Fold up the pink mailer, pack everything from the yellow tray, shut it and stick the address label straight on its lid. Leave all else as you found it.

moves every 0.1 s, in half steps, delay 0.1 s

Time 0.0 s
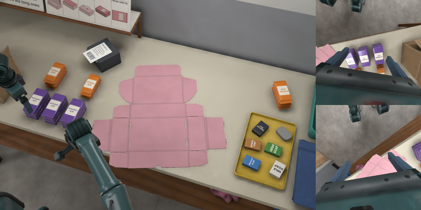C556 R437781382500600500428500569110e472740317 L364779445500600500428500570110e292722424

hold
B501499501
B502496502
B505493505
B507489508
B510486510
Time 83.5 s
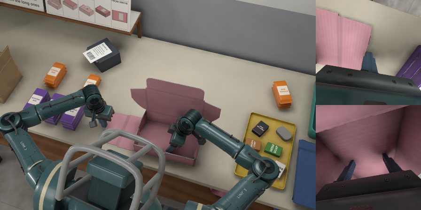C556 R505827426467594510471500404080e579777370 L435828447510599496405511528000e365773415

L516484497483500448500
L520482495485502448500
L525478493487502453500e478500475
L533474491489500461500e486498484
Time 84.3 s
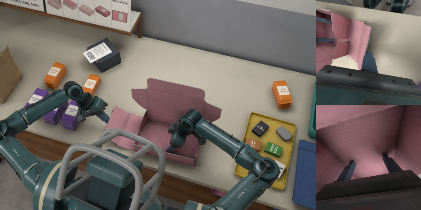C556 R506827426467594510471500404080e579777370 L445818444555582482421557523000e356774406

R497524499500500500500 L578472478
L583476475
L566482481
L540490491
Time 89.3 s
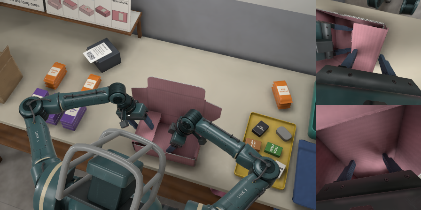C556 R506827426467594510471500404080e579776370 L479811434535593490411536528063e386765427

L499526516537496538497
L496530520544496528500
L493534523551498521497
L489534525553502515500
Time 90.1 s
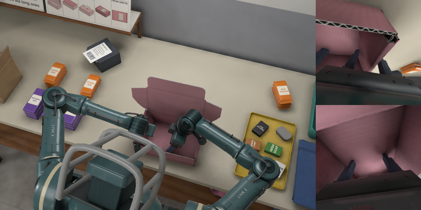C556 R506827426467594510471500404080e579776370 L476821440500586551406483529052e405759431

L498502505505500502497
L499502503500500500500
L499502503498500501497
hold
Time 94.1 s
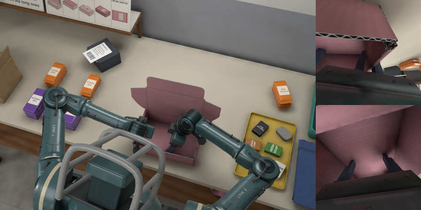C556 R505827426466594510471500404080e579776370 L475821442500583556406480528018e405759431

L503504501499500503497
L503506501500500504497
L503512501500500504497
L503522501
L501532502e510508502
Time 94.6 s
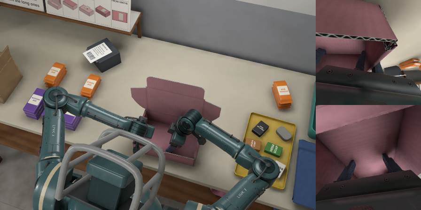C556 R505827426466594510471500404080e579776370 L475821442500582557406480529018e405759431

L500540500
L502546499
L501548497498500505506
hold
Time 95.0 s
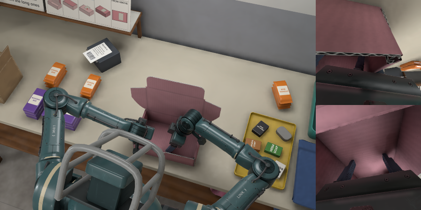C556 R505827426466594510471500404080e579776370 L475824442501582557406482529020e405760431

L502538499
L502536499
hold
hold
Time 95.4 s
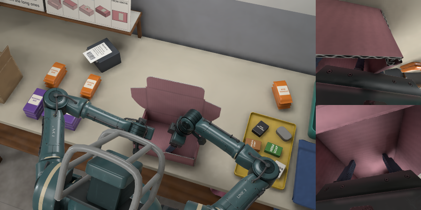C556 R505827426466594511471500404080e579776370 L475824442501583556406482529019e405761431

hold
hold
L504534498502500505514
L504534498502500505508
L503530501
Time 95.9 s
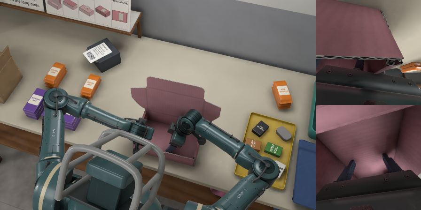C556 R505827426466594510471500404080e579776370 L475825441501584555406481529025e405761431

hold
hold
hold
hold
L503530503
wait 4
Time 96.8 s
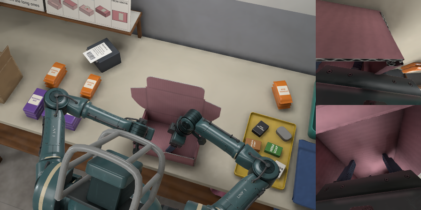C556 R505827426466594511471500404080e579776370 L475825441500584554407481530027e405761431

L501518502507496501505
L501508502506496499500
L501492502
L503476501503498497500
L502454499489496494500
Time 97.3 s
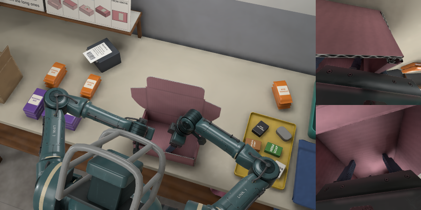C556 R505827426466594510471500404080e579776370 L475824441500584554406481530032e405761431

L497440499473496493500e465466492
L499434498462496493500
L501436497460496494500
L503444497464498494500
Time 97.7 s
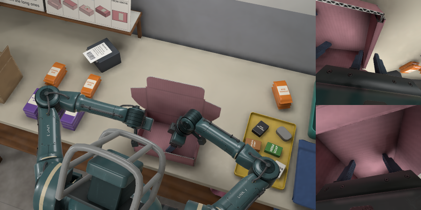C556 R505827426466594510471500404080e579776370 L475813440503592539405491530032e399755430

L503458497472498495500
L501478497483498497500
hold
hold
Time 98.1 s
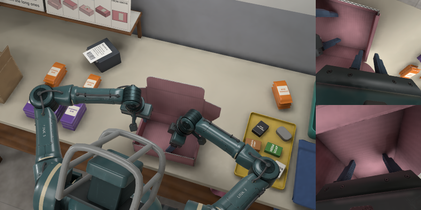C556 R505827426466594510471500404080e579776370 L475803439506598519404500529032e397753429

hold
hold
L502512505510500498500
L504522509524500494500
L505534511535502491500
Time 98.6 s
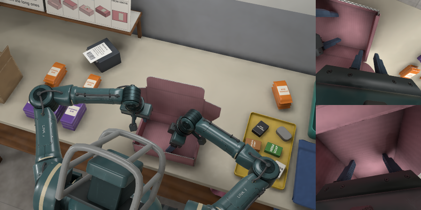C556 R505827426466594510471500404080e579776370 L475804440507597522404500529032e397753429

L505542511539502489495
L503554507529500491500e499522503
R500522500 L502564504515500495495e502522504
R500508500 L499560503506500499495e506526504
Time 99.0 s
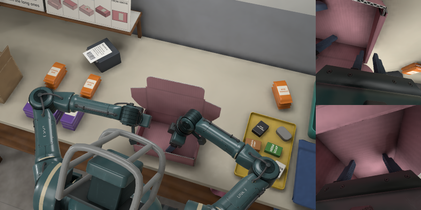C556 R505827426466594510471500404080e579776370 L476812441513588545404499529027e395757429

R500490500499500498503 L498546501502500499500
R502462499500500500503 L500524500500500500495
R504434498500500500495 L499508498
R513416494500500500495 L500500500500500500495
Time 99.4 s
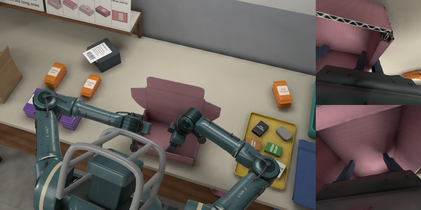C556 R505824426467594510471500404083e579775370 L476822442514587547404499529017e396761430

R520408491500502500495
R539412484497512497495 L500500500500500500497
R555426481493524494495 L500502504
R567458478490540493495e530468460 L500502520500502500497
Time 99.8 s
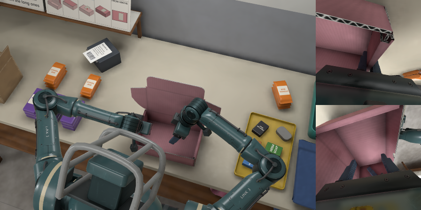C556 R510806424468594510468500405073e581767368 L476822441514587547404499529010e396761430

R571486477488552492495e530474455 L501502537
R574502475487556491496 L499502547500502500500
R575506472486556489496 L498502549500502500500
R575504472484556490500 L498500549
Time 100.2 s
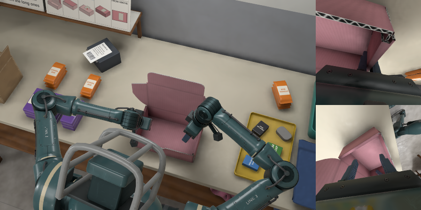C556 R525800419477597513438495422064e588761359 L476822448515587547405500531009e394762430

R576502474485558491500 L500500544501500502500
R576502474487558491500 L501500526
R575504472486556489495
R572504474486556489500 L500500500502500499500
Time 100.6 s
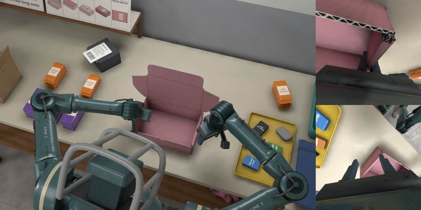C556 R541800413489599510411494456061e592760350 L476822456515587547405499532009e394762429

R570502475487554491500
R560502477488548492500e508490474 L500500500500500500500
R546502481490536493500 Le500492500
R524502491496520495500
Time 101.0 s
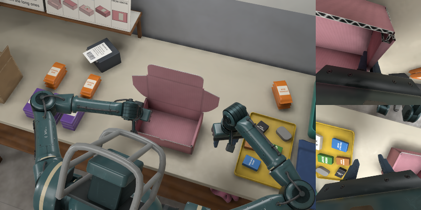C556 R555801408498600503400498494056e595759343 L476822456515587547405500532009e393762429

R509502496499508498503
hold
hold
R498500501500498500496
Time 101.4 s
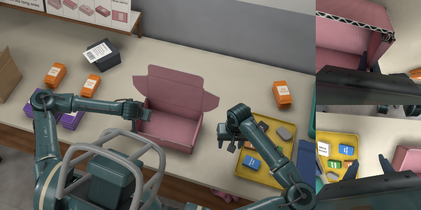C556 R559801406500600501400500503059e595758342 L476822456515587547405500532009e394761429

hold
hold
R500500500500500500506
hold
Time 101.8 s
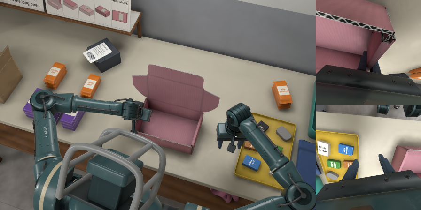C556 R558801406500600501400500502059e595758342 L476822456515587547405500532009e394761429

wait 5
L500498500
L499498498
hold
hold
